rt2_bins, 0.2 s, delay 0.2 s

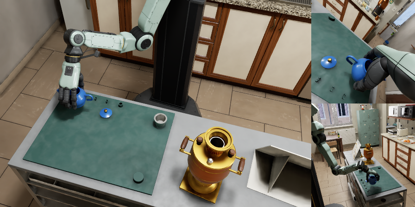R 579 -274 106, 0 0 -100, 99 14 0, 90, tips 20 5 149, 27 115 152, 5 115 150, -17 113 146. Base. Camera 1274 299 1093, -61 -18 -77, -33 94 4

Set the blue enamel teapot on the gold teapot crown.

0 139 146 140 128 128 126 88 128 128 128 128 128 128 128 128 128 128 128 128 128 128 128
